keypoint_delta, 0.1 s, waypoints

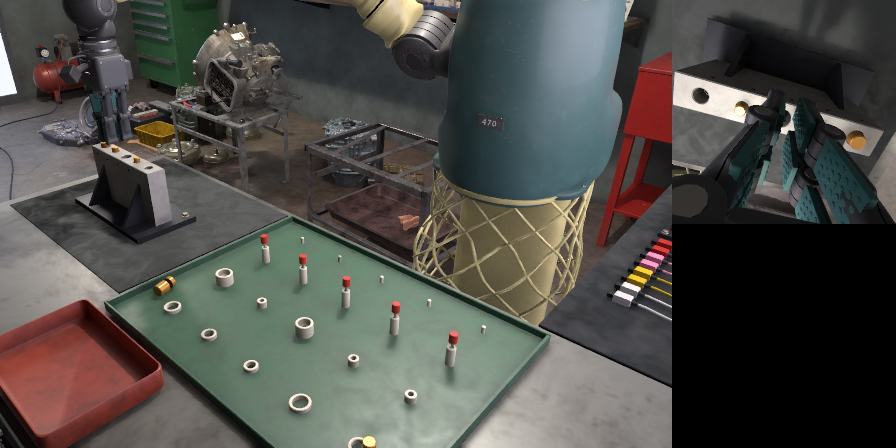R -424 345 1009, 0 100 0, -73 0 68, 10. Camera 522, 0 48 88, 100 0 0

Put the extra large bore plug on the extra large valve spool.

R501500500493500506500499500
